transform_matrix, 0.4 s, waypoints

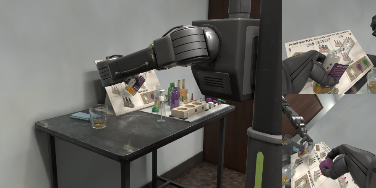R 666 -282 230, 32 56 -77, 38 66 64, 27, tips 14 20 104, 20 59 105, 6 60 105, -8 36 47, -18 35 43. L 675 -72 155, 28 -55 -79, -94 3 -35, 38, tips 15 -11 105, 18 -63 106, 3 -61 106, -11 -59 102, -23 -56 92. Base. Camera -483 828 397, 76 -62 -20, -63 -78 -1
right matrix: -0.867 0.383 0.319 0.666 0.499 0.664 0.558 -0.282 0.002 0.642 -0.766 0.230; gripper: 0.027; thumb: 0.014 0.020 0.104; index: 0.020 0.059 0.105; middle: 0.006 0.060 0.105; ring: -0.008 0.036 0.047; little: -0.018 0.035 0.043
left matrix: -0.210 -0.937 0.278 0.675 -0.836 0.025 -0.548 -0.072 0.507 -0.347 -0.789 0.155; gripper: 0.038; thumb: 0.015 -0.011 0.105; index: 0.018 -0.063 0.106; middle: 0.003 -0.061 0.106; ring: -0.011 -0.059 0.102; little: -0.023 -0.056 0.092
base: 0.000 0.000 0.000

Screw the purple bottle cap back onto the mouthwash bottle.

right matrix: -0.867 0.383 0.320 0.666 0.499 0.664 0.557 -0.282 0.001 0.642 -0.766 0.230; gripper: 0.011; thumb: 0.015 0.033 0.101; index: 0.019 0.053 0.104; middle: 0.006 0.053 0.103; ring: -0.009 0.035 0.047; little: -0.017 0.034 0.043
left matrix: -0.130 -0.973 0.190 0.681 -0.621 -0.070 -0.780 -0.055 0.773 -0.220 -0.596 0.160; gripper: 0.023; thumb: 0.015 -0.040 0.098; index: 0.018 -0.049 0.103; middle: 0.003 -0.053 0.104; ring: -0.010 -0.057 0.102; little: -0.023 -0.055 0.092
